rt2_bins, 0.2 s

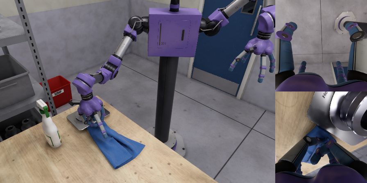R 655 -452 37, 8 13 -99, -58 81 6, 1, tips 0 -2 174, -25 0 113, -1 18 180, -140 0 160. L 444 405 299, 0 0 -100, 0 -100 0, 195, tips 0 110 179, 110 0 179, 0 -110 179, -110 0 179. Camera 1447 -177 816, -82 -4 -57, -5 100 0

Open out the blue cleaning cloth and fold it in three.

0 128 128 128 128 128 128 255 128 128 128 128 128 128 128 128 128 128 128 128 128 128 128 128 128 128 0 128 128 128 128 128 128 128 128 128 128 128 128
